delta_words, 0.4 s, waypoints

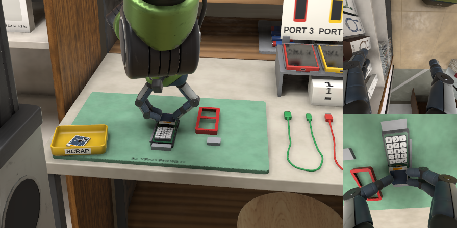R -13 539 983, 1 100 1, -99 1 14, 24, tips 0 -21 129, 12 20 131, -12 20 131. L -709 485 1047, 0 100 0, -21 0 -98, 126, tips 0 75 145, 12 -74 147, -12 -74 147. Camera 570, 0 47 88, 100 1 0

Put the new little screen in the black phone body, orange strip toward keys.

R left 1 down 10 tipaway 0 close 15t500507497i500493497m500493497 L right 0 tipaway 0
